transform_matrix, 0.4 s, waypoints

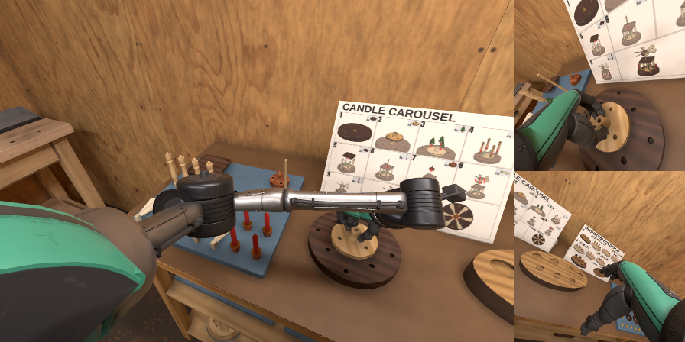R 382 -415 332, 25 0 -97, 97 0 25, 96, tips 15 -12 123, 21 106 124, 4 106 125, -13 107 122, -28 104 102. L 525 98 65, 2 2 -100, -60 -80 -3, 21, tips 15 -31 124, 24 -67 125, 6 -66 125, -10 -42 56, -22 -42 51. Base. Head 36 32. Camera 108 53 508, 64 50 -58, 59 -80 -5
right matrix: -0.002 0.967 0.254 0.382 1.000 0.003 -0.003 -0.415 -0.004 0.254 -0.967 0.332; gripper: 0.096; thumb: 0.015 -0.012 0.123; index: 0.021 0.106 0.124; middle: 0.004 0.106 0.125; ring: -0.013 0.107 0.122; little: -0.028 0.104 0.102
left matrix: 0.800 -0.600 0.016 0.525 -0.600 -0.800 0.024 0.098 -0.002 -0.029 -1.000 0.065; gripper: 0.021; thumb: 0.015 -0.031 0.124; index: 0.024 -0.067 0.125; middle: 0.006 -0.066 0.125; ring: -0.010 -0.042 0.056; little: -0.022 -0.042 0.051
base: 0.000 0.000 0.000
head: 0.636 0.557

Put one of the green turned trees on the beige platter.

right matrix: 0.000 0.969 0.247 0.382 1.000 0.000 0.000 -0.415 0.000 0.247 -0.969 0.333
left matrix: 0.800 -0.600 0.015 0.525 -0.600 -0.800 0.025 0.098 -0.002 -0.029 -1.000 0.065; gripper: 0.038; thumb: 0.015 -0.021 0.124; index: 0.024 -0.073 0.125; middle: 0.006 -0.074 0.125; ring: -0.010 -0.041 0.064; little: -0.021 -0.040 0.057
base: 0.000 0.000 0.001
